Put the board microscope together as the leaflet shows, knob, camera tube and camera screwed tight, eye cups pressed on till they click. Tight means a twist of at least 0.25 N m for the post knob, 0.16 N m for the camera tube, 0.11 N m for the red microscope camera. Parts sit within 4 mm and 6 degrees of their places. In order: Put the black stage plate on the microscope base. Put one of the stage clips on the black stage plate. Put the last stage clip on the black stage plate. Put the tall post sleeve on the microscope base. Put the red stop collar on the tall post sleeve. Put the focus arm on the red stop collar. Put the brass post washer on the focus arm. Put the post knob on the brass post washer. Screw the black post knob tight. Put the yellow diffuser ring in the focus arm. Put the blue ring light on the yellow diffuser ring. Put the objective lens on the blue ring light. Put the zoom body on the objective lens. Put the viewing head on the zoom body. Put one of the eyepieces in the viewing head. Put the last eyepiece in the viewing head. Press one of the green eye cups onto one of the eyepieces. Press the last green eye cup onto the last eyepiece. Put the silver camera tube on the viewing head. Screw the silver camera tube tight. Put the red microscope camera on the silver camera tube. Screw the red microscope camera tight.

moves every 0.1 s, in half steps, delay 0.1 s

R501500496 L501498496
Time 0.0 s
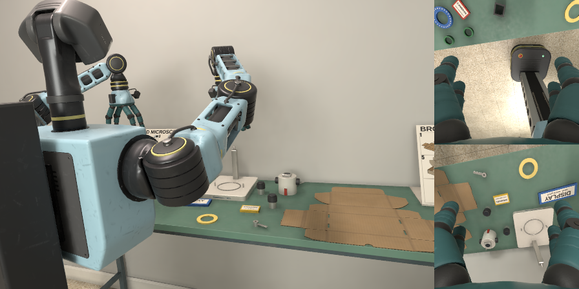C512 R503538501500600500412500548112t519434631i519566631m481566631r481434631e508515431 L413536518500600500588500452112t519566631i519434631m481434631r481566631e351515490

R501494496 L501494496
R501480496e496482503 L502480498e502482502
R499462496e498464502 L500462498e502462502
R499446496e498448502 L499444496e502446502
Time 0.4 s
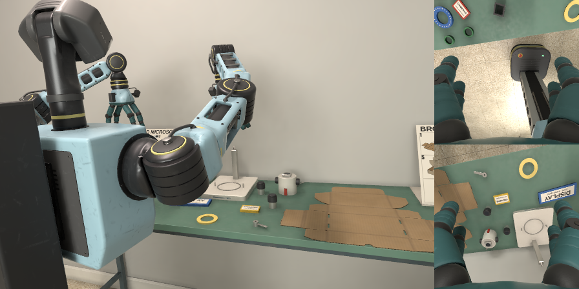C512 R503536501500600500412500548112t519434631i519566631m481566631r481434631e508514431 L413534518500600500588500452112t519566631i519434631m481434631r481566631e351515490

R499438494e492440501 L499436496e504442501
R501436494e488440502 L501434496e506442501
R501442496e490446502 L502442498e506446501
R501454496e500454502 L502454498e502452502
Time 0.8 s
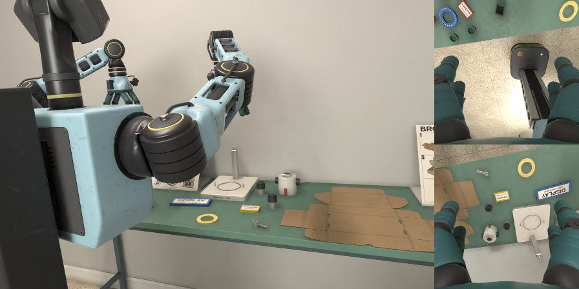C512 R503525500500600500412500548112t519434631i519566631m481566631r481434631e507504431 L413524518500600500588500452112t519566631i519434631m481434631r481566631e351505490

R501472496e506468501 L502470498e498464502
R501488496 L501486496
hold
hold
